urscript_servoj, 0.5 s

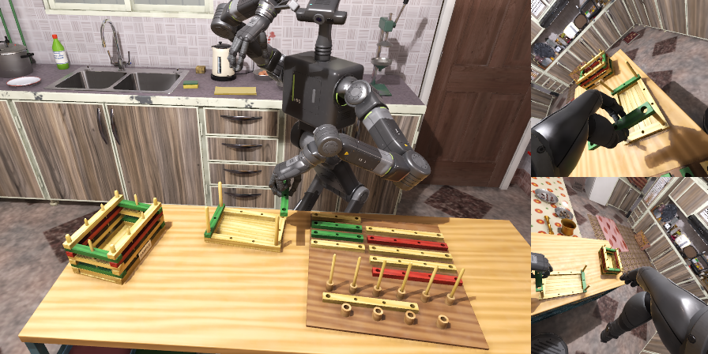R joints 129 8 -71 88 -90 109 -100, 367 48 503, 0 0 -100, 100 0 0, 96, tips 15 -12 123, 21 106 124, 4 106 125, -13 107 122, -28 104 102. L joints 32 61 -16 114 81 -78 -11, 426 293 174, 1 -2 -100, -72 69 -2, 17, tips 15 -30 125, 24 -62 126, 6 -63 125, -10 -42 56, -22 -42 51. Torso joints 351. Base. Camera 1053 952 806, -54 -65 -54, -78 63 2
servoj([2.2435, 0.1344, -1.2434, 1.5299, -1.5634, 1.8982, -1.7405]) # right
rq_move(0) # right
set_thumb([0.015, -0.012, 0.123]) # right
set_index([0.021, 0.106, 0.124]) # right
set_middle([0.004, 0.106, 0.125]) # right
set_ring([-0.013, 0.107, 0.122]) # right
set_little([-0.028, 0.104, 0.102]) # right
servoj([0.5583, 1.0658, -0.2859, 1.9831, 1.4138, -1.3635, -0.1834]) # left
rq_move(209) # left
set_thumb([0.015, -0.030, 0.125]) # left
set_index([0.024, -0.062, 0.126]) # left
set_middle([0.006, -0.063, 0.125]) # left
set_ring([-0.010, -0.042, 0.056]) # left
set_little([-0.022, -0.042, 0.051]) # left
set_torso([0.351])
set_base([0.000, 0.000, 0.0000])

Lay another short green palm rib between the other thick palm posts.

servoj([0.5697, 1.0259, -0.3174, 1.9533, 1.4270, -1.3652, -0.2689]) # left
rq_move(247) # left
set_thumb([0.017, -0.043, 0.121]) # left
set_index([0.023, -0.055, 0.124]) # left
set_middle([0.006, -0.058, 0.123]) # left
set_little([-0.021, -0.042, 0.051]) # left
set_base([0.000, 0.000, 0.0002])
